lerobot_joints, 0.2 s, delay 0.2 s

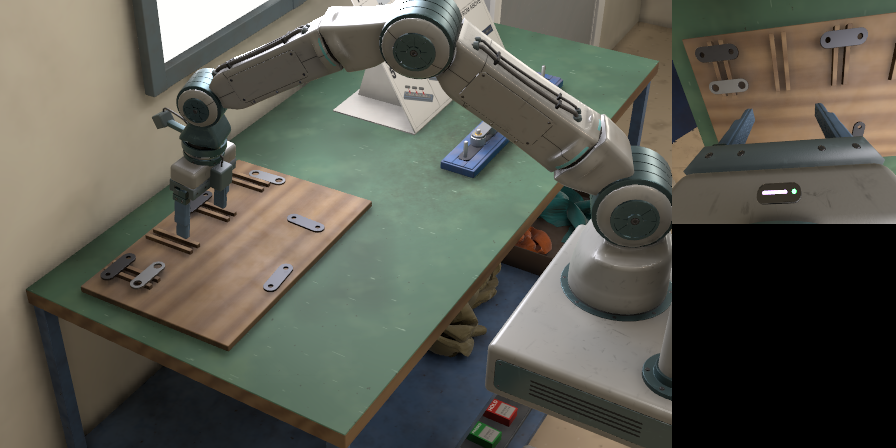R joints -23 47 -8 73 4 52 15, 685 200 93, 14 1 -99, 1 -100 0, 88. Torso joints 495. Base. Camera -254 1257 1058, 44 -69 -58, -85 -53 -2
{"j1.pos": -22.9, "j2.pos": 47.2, "j3.pos": -7.7, "j4.pos": 73.1, "j5.pos": 4.3, "j6.pos": 52.2, "j7.pos": 15.1, "grip.pos": 80, "t1.pos": 494.6, "forward.pos": 0.0, "left.pos": 0.0, "turn_left.pos": 0.0}

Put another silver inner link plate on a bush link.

{"j1.pos": -27.9, "j2.pos": 59.6, "j3.pos": -7.9, "j4.pos": 51.8, "j5.pos": 3.7, "j6.pos": 60.2, "j7.pos": 21.9, "grip.pos": 80, "t1.pos": 494.7, "forward.pos": 0.1, "left.pos": 0.0, "turn_left.pos": 0.0}
